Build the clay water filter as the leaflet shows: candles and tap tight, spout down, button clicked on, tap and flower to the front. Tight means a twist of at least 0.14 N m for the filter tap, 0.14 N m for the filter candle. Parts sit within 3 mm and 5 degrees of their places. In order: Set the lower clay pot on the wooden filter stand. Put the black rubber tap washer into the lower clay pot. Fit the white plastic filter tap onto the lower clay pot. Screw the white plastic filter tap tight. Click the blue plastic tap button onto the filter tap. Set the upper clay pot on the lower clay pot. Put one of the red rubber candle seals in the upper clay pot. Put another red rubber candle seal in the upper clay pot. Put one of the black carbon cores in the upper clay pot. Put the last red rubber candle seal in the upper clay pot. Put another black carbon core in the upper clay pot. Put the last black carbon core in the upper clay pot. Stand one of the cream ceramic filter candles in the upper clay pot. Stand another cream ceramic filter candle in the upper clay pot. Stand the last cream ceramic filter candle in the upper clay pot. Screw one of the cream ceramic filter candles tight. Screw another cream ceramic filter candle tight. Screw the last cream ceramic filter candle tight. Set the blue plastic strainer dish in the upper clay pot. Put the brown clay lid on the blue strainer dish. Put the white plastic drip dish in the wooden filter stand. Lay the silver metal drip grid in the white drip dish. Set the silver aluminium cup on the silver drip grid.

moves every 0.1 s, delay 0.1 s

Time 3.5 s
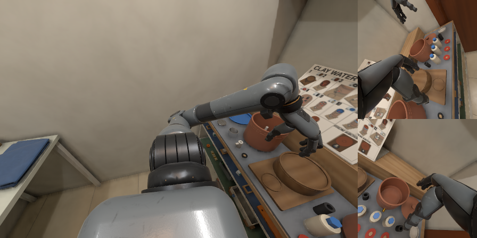C540 R638561238497600502599503512096t517487622i529606624m506607625r482607621e586535153 L589579308513598512422503563074t517499624i528409625m506408625r484411621e504589349 E584540

L504499473502515499500t500495500i500504500m500505500r500505500
L505498474502515498500t500492500i500504500m500505500
L505499476502515498500t500495500i500504500m500505500r500504500
L504499480502512499500i500504500m500505500r500503500
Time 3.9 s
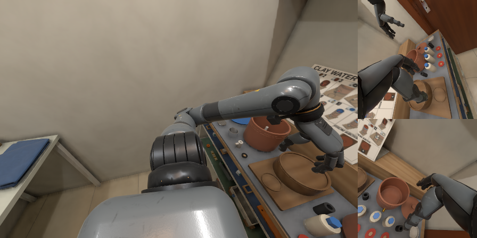C540 R638561239497600502599503512096t517487622i529606624m506607625r482607621e586535153 L591579297517598512439501579061t517492624i527414625m506414625r484416621e512585350 E584540

L503499484501509499500t500498500i500504500m500505500
L501499489501507499500t500497500i500504500
L500500493500504500500r500501500
L500500496500502500500t499500500i500501500
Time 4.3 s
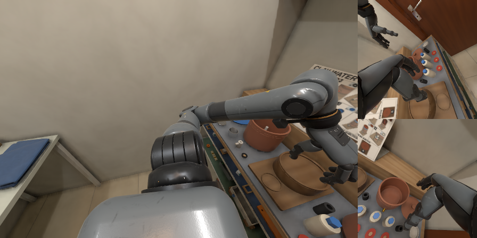C540 R638561239497600502599503512096t517487622i529606624m506607625r482607621e586535153 L592578292519597512448500585054t517490624i527419625m506419625r484418621e516584350 E584540

Lt500495500i500503500m500502500
Lt500499500i500501500m500500499
Lt500498500i500502500m500501500
Li500499500m500499500
B500500503
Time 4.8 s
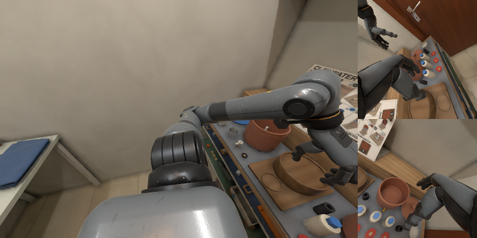C540 R638561239497600502599503512096t517487622i529606624m506607625r482607621e586535153 L592579291520597512448500586051t517487624i527420625m506419625r484419621e516584350 E584540

B500500509
B500500517
B500500525
L499500502 B500500531
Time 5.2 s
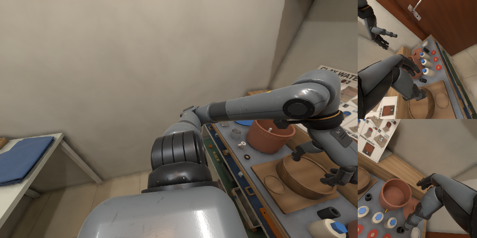C540 R638561239497600502599503512096t517487622i529606624m506607625r482607621e586535153 L592579291520597512448500586051t517487624i527420625m506419625r484419621e516584350 E584540

R499500502 B500500537
B500500542
B500500548
R500499500 B500500553
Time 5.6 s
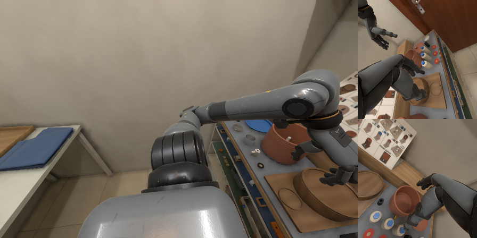C540 R638561239497600502599503512096t517487622i529606624m506607625r482607621e586535153 L592579292520597512448500586051t517487624i527420625m506419625r484419621e516584350 E584540

B500500558
B500500563
R499500501 B500500568
B500500571
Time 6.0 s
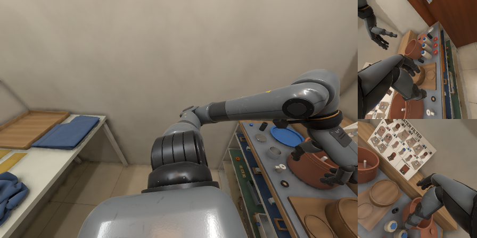C540 R638561239497600502599503512096t517487622i529606624m506607625r482607621e586535153 L592579292520597512448500586051t517487624i527420625m506419625r484419621e516584350 E584540

L499500501 B500500574
B500500577
B500500581
B500500582
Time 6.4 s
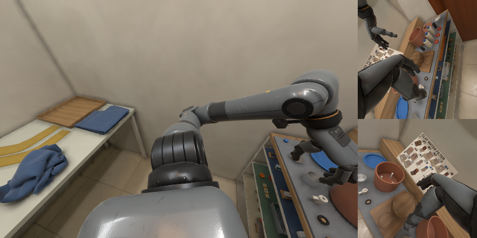C540 R638561239497600502599503512096t517487622i529606624m506607625r482607621e586535154 L592579292519597512448500586051t517487624i527420625m506419625r484419621e515584350 E584540

B500500583
L500499500500499500500 B500500584
B500500584
B500500584
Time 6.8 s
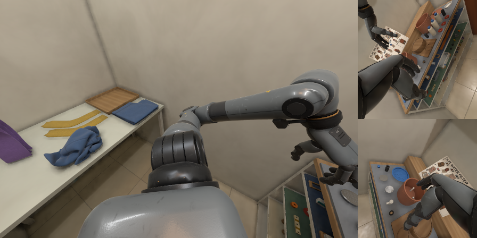C540 R638561239497600502599503512096t517487622i529606624m506607625r482607621e586535153 L592578292519597512447500585051t517487624i527420625m506419625r484419621e515584350 E584540

B500500583
B500500581
B500500579
B500500577
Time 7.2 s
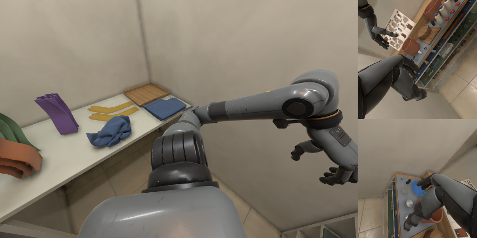C540 R638561239497600502599503512096t517487622i529606624m506607625r482607621e586535153 L592578292519597512447500585051t517487624i527420625m506419625r484419621e515584350 E584540

B500500574
B500500569
B500500565
B500500561
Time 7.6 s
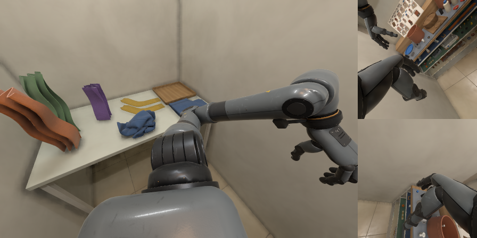C540 R638561239497600502599503512096t517487622i529606624m506607625r482607621e586535153 L592578292519597512447500585051t517487624i527420625m506419625r484419621e516584350 E584540

B500500556
L500500499 B500500550
B500500544
B500500539
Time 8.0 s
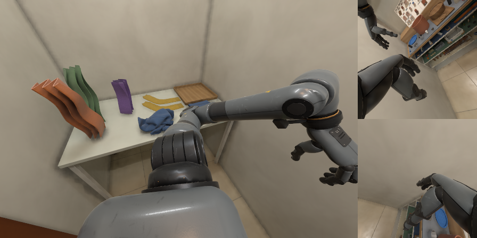C540 R638561239497600502599503512096t517487622i529606624m506607625r482607621e586535153 L592579292519597512447500585051t517487624i527420625m506419625r484419621e516584350 E584540

R500500498 L500500499500501500500 B500500533
B500500527
L500499499 B500500520
B500500513
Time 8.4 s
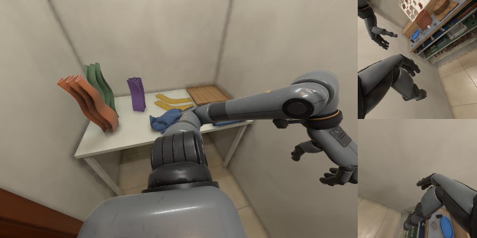C540 R638561239497600502599503512096t517487622i529606624m506607625r482607621e586535153 L592578291520597512448500586051t517487624i527420625m506419625r484419621e516584350 E584540

R500500498 L500500499 B500500506
B503500497
B513500484
R502500500 B525499467
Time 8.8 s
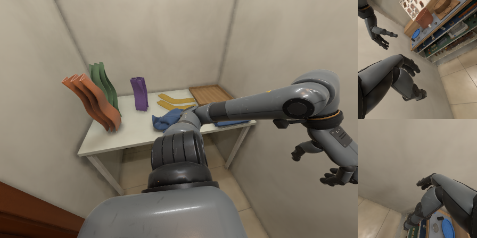C540 R638560238497600502599502512096t517487622i529606624m506607625r482607621e588535153 L593578291520597512448500586051t517487624i527420625m506419625r484419621e517584350 E584540

R506502499 L506502498 B536498452
R507504497 B545498442
B551497436
B554497431
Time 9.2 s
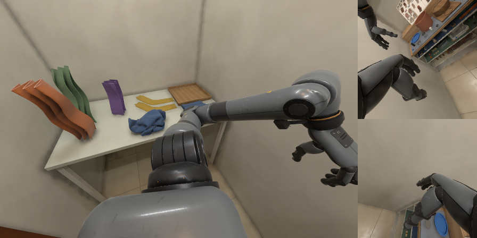C540 R638561238497600502599503512096t517487622i529606624m506607625r482607621e586535152 L592579291519597512448500586051t517487624i527420625m506419625r484419621e516584350 E584540

B554496431
B552497436
B546497443
B538498454
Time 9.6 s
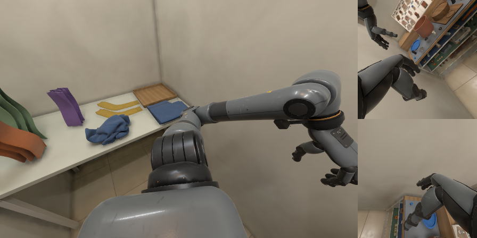C540 R638561238496600502599503512096t517487622i529606623m506607625r482607621e585535153 L592579291519597512448500586051t517487624i527420625m506419625r484419621e515584350 E584540

B527499467
B515499483
R495497502 L495498502 B505499493
R495497503 L495498502 B500500493
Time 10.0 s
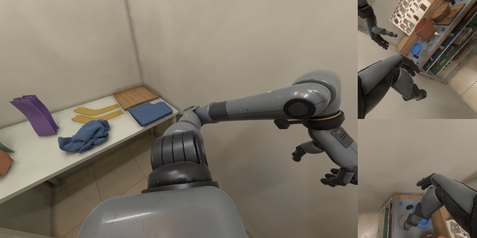C540 R638561238496600502599503512096t517487622i529606623m506607625r482607621e585535153 L592579291519597512448500586051t517487624i527420625m506419625r484419621e515584350 E584540

B499499484
B500499471
R503501496 B501499460
R502501496 L502500497 B501499452
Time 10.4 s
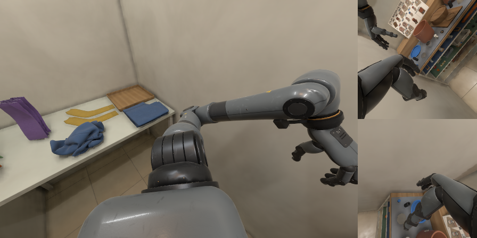C540 R638561238497600502599503512096t517487622i529606623m506607625r482607621e586535153 L592578291520597512448500586051t517487624i527420625m506419625r484419621e516584350 E584540

B501499446
B501499440
R499499500 B501499435
R500500499 L501500499 B501499429
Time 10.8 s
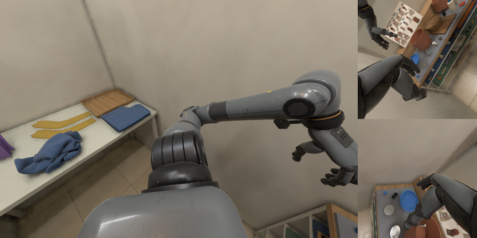C540 R638561238497600502599503512096t517487622i529606623m506607625r482607621e586535153 L592578291520597512448500586051t517487624i527420625m506419625r484419621e516584350 E584540

B502499425
R500500498 B502499422
B501499421
B501499421
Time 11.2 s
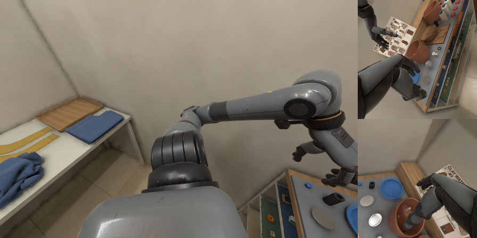C540 R638561238497600502599503512096t517487622i529606623m506607625r482607621e585535153 L592579291519597512448500586051t517487624i527420625m506419625r484419621e516583350 E584540

B501499422
B501499424
B501499427
B501499432
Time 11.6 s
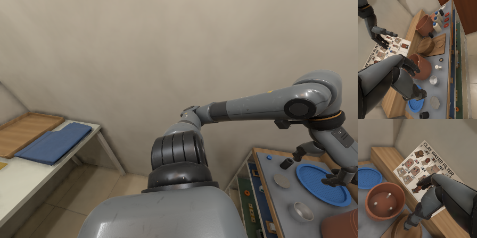C540 R638561238497600502599503512096t517487622i529606623m506607625r482607621e586535152 L592579291519597512448500586051t517487624i527420625m506419625r484419621e516583350 E584540

B500499437
B500499444
R499499501 B500499451
L499500501 B500499459
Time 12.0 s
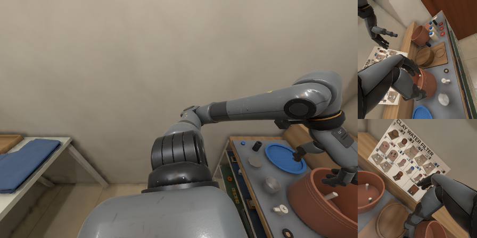C540 R638561238497600502599503512096t517487622i529606623m506607625r482607621e586535153 L593578291519597512448500586051t517487624i527420625m506419625r484419621e516583350 E584540

R500500502 B500499468
B500499477
L499500501 B500499487
R499500502 L499500502
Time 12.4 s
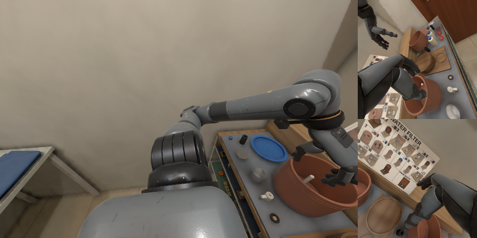C540 R638561238497600502599503512096t517487622i529606623m506607625r482607621e586535153 L592578291519597512448500586051t517487624i527420625m506419625r484419621e516584350 E584540

hold
hold
hold
hold
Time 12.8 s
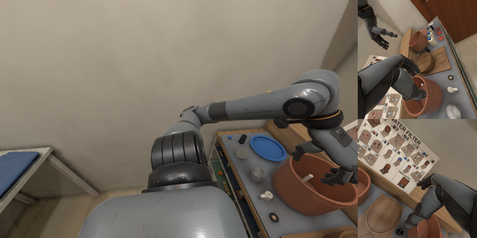C540 R638561239497600502599503512096t517487622i529606623m506607625r482607621e586535153 L592579291520597512448500586051t517487624i527420625m506419625r484419621e516584350 E584540

B500500500
E491501
E471503
E441507
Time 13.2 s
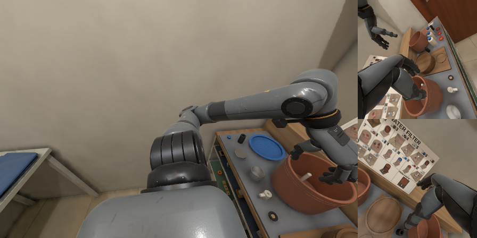C541 R638561244497600502599503516096t517487622i529606623m506607625r482607621e589535157 L590578295519597513445500583051t517487624i527420625m506419625r484419621e511584351 E582540

E410510
E382514
E361516
E348518
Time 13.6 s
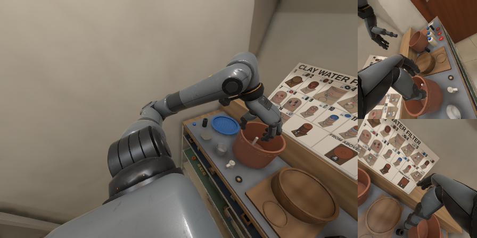C544 R616559303496600500581503559096t517487622i529606623m506607625r482607621e612534203 L551577328511597520413500550051t517487624i527420625m506419625r484419621e455582342 E555543

E345519
E351518
E365516
E388513
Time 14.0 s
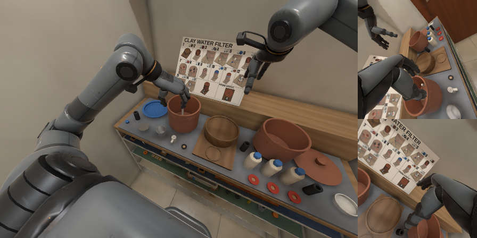C548 R546558359497600498528503596096t517487622i529606623m506607625r482607621e604532277 L480576337497597523401500486051t517487624i527420625m506419625r484419621e396581290 E517548

E417510
E450506
hold
hold
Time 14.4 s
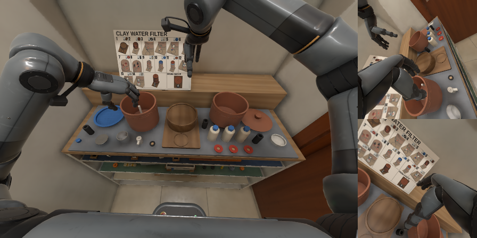C550 R508557366497600497499503600096t517487622i529606623m506607625r482607621e587531305 L450575327490597521409500458051t517487624i527420625m506419625r484419621e383580258 E501550

hold
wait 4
R499500499
R497501498499499502500
R494503496498499504500
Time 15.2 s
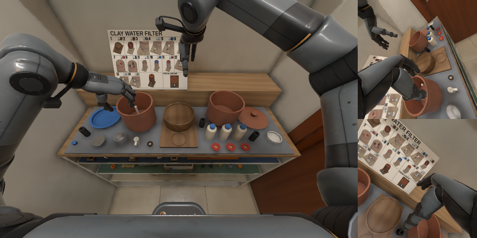C550 R506557366497600497498503600096t517487622i529606623m506607625r482607621e586532305 L449575326490597521409500458051t517487624i527420625m506419625r484419621e383580256 E500550

R491504494496499507500e502502499
R487504492495498509500e503501499
R484504490494497512500e504504499
R481504487492497514500e505506499
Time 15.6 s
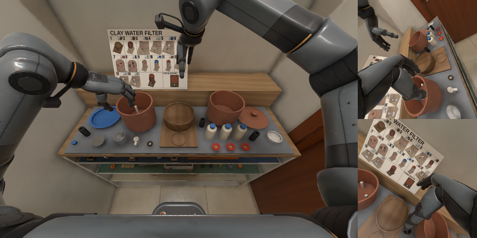C550 R501559363486599490495509599096t517487622i529606623m506607625r482607621e587533305 L449575326490597521409500457051t517487624i527420625m506419625r484419621e383580256 E500550

R480503485491498517500e505507499
R477500483489499519500e506507498
R476497482487500521500e506508498
R475492482485501524500e507509498
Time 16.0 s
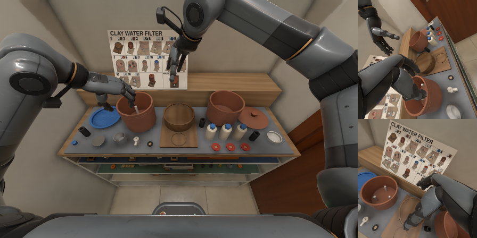C550 R491559355461589475488522597096t517487622i529606623m506607625r482607621e589535305 L449575326490597521409500458051t517487624i527420625m506419625r484419621e383580257 E500550

R475486482483502527500e508510498
R476481484482503528500e509511497
R480475487479506530500e507511497
R484470493476508531500e509512496
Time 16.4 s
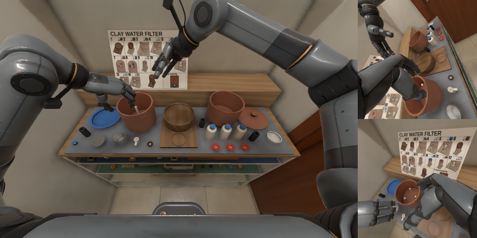C550 R479551347430557457479540589096t517487622i529606623m506607625r482607621e593540304 L449575326490597521409500458051t517487624i527420625m506419625r484419621e383581257 E500550

R489465501474510532500e509512496
R495462509472512533500e510513495
R503462518469515534500e510514494
R512465530466517533500e510515494
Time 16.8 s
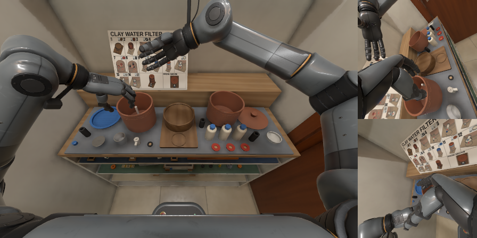C550 R474533349409499459467561572096t517487622i529606623m506607625r482607621e597545302 L449575326490597521409500458051t517487624i527420625m506419625r484419621e383580256 E500550

R522471541464519533500e511514494
R531481550462521532500e511514493
R540492558460523531500e510513493
R548505563458525531500e510513492
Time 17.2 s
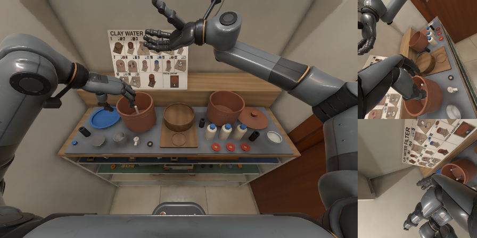C550 R485520370417444504451575544096t517487622i529606623m506607625r482607621e601550299 L449575326490597521409500458051t517487624i527420625m506419625r484419621e383580257 E500550

R556519565455527531500e509512492
R562533564453529531500
R566541557452531532500e506510494
R565546544452532532500e505507495
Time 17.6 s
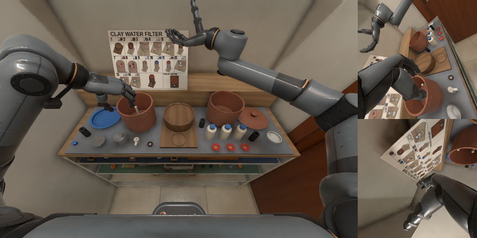C550 R512531401462443573429569517096t517487622i529606623m506607625r482607621e604556296 L449576326490597521409500457051t517487624i527420625m506419625r484419621e383581256 E500550

R559543529455531530500e503503497
R552536515459530528500e501501499
R547532504462530526500
R546528494465529524500e501499500
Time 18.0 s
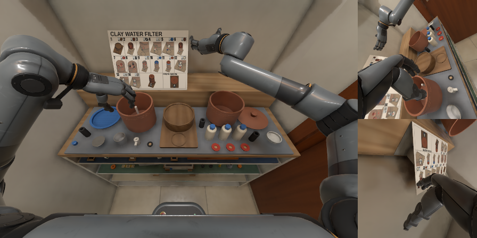C550 R539551413518499598411543517096t517487622i529606623m506607625r482607621e605556295 L449576326490597521409500458051t517487624i527420625m506419625r484419621e383580256 E500550

R548529487465528522500e502500498
R550533480464525518500e504499496
R549534474466518513500e507498493
R545534471469511510500e509500491
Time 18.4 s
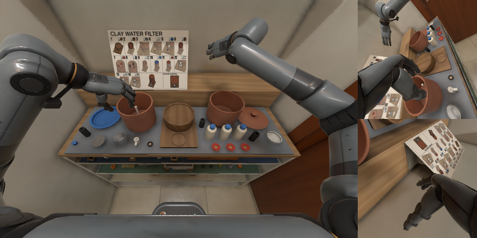C550 R561566406545555571411530533096t517487622i529606623m506607625r482607621e608556293 L449575326490597521409500458051t517487624i527420625m506419625r484419621e383580256 E500550

R539529471473505509500e510499490
R534525472477500508500
R529519473481496509500
R523514474484494510500
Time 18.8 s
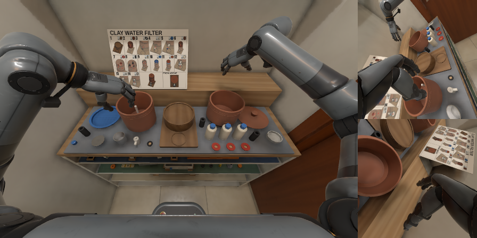C550 R577579392539582542408530525096t517487622i529606623m506607625r482607621e612555287 L449574326490597521409500458051t517487624i527420625m506419625r484419621e383580257 E500550

R519511476487493510500
R516507478490492509500
R513504481492493509500e506496492
R510501483494493509500e506495492
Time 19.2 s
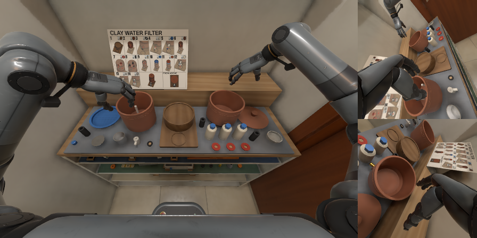C550 R584584381522593529402520510096t517487622i529606623m506607625r482607621e616555283 L449575326490597521409500457051t517487624i527420625m506419625r484419621e383580256 E500550

R509499485495494509500e505497493
R507499486496494508500
R505497490498495506500
R503498492499497505500
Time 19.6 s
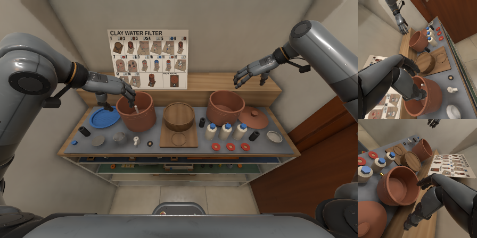C550 R588584375507597525400508500096t517487622i529606623m506607625r482607621e618554280 L449575326490597521409500458051t517487624i527420625m506419625r484419621e383580257 E500550

R502498494499498504500
R501498497499498502500
R501500499
hold
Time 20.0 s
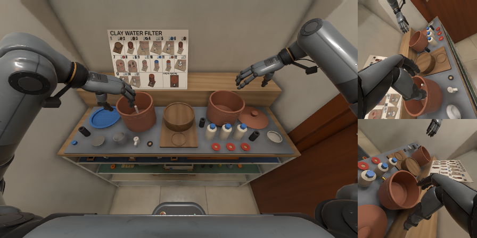C550 R588583373502597524400503496096t517487622i529606623m506607625r482607621e618555280 L449575326490597521409500458051t517487624i527420625m506419625r484419621e383580257 E500550

hold
hold
Rm500499500r500499500 L504500501
Rt500502501i500498501m500498500r500498500 L509501504500501500500
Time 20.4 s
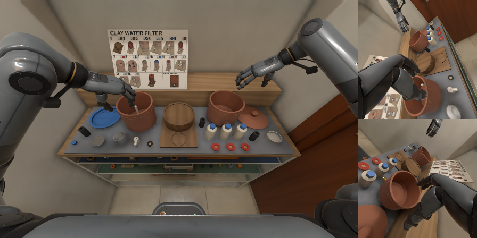C550 R588583373502597524400503496096t517487622i529606623m506607625r482607621e618555280 L450575326490597521409500458051t517487624i527420625m506419625r484419621e383580257 E500550

Rt500504501m500499500 L516502508500502500500
R500501500t500502501m500498500r500498500 L524503511501503500500i500501500
R500502500t500505501i500498500m500498500r500497500 L532504514501505500500i500500499m500501500
R500502500t500511503i500495502m500495501r501494500 L539505517501505500500i500501500r500501500
